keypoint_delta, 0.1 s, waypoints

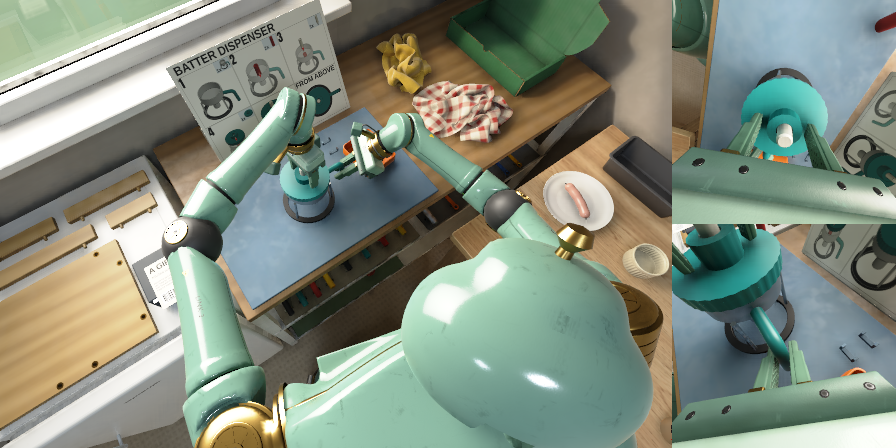R -6 821 502, -74 66 -12, -20 -5 98, 15. L -87 730 442, 0 100 0, -67 0 74, 60. Base. Camera 877, -2 92 39, 100 2 0

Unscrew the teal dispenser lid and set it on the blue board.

R500500500497499514503500485 L500500499528500517473500485 B500500500
